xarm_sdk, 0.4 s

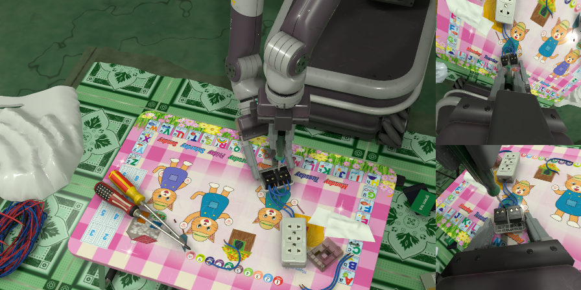R 541 -52 277, 60 47 -65, 61 -79 -1, 67. L 555 -31 394, 6 -3 -100, 28 -96 4, 19. Camera 1347 202 1429, -56 -26 -78, -34 94 -7
right.set_servo_cartesian([540.9, -52.5, 276.7, -179.5, -49.6, 37.4])
right.set_gripper_position(606)
left.set_servo_cartesian([554.7, -31.1, 393.9, 177.6, -3.0, 16.6])
left.set_gripper_position(173)

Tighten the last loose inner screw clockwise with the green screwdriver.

right.set_servo_cartesian([540.7, -52.4, 276.4, -179.4, -49.7, 37.4])
right.set_gripper_position(494)
left.set_servo_cartesian([562.5, -41.3, 393.7, 177.5, -3.0, 16.6])
left.set_gripper_position(2)
